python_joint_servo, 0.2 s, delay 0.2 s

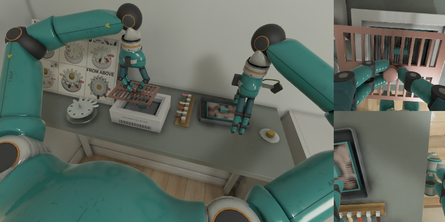R joints 141 84 -70 106 117 -109 -123, 466 -245 942, 0 0 -100, -100 -3 0, 126, tips 0 -76 146, 12 74 146, -12 74 146. L joints 150 65 -80 99 -62 102 -19, 487 121 940, 0 0 -100, 4 -100 0, 11, tips 0 18 145, 12 -9 146, -12 -10 146. Torso joints 242. Base. Camera -19 -130 1326, 73 17 -67, 28 -96 6
right.servo_j([2.466, 1.472, -1.222, 1.858, 2.039, -1.910, -2.141])
right.gripper.move(0.126)
right.move_thumb(0.000, -0.076, 0.146)
right.move_index(0.012, 0.074, 0.146)
right.move_middle(-0.012, 0.074, 0.146)
left.servo_j([2.619, 1.139, -1.403, 1.723, -1.074, 1.776, -0.326])
left.gripper.move(0.011)
left.move_thumb(0.000, 0.018, 0.145)
left.move_index(0.012, -0.009, 0.146)
left.move_middle(-0.012, -0.010, 0.146)
torso.move(0.242)
base.move(0.000, 0.000, 0.000)

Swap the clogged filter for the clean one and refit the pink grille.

right.servo_j([2.466, 1.472, -1.222, 1.860, 2.039, -1.910, -2.139])
right.move_thumb(0.000, -0.075, 0.146)
left.servo_j([2.573, 1.079, -1.413, 1.716, -1.119, 1.719, -0.303])
left.gripper.move(0.000)
left.move_thumb(0.000, -0.001, 0.137)
left.move_index(0.012, 0.005, 0.139)
left.move_middle(-0.012, 0.009, 0.137)
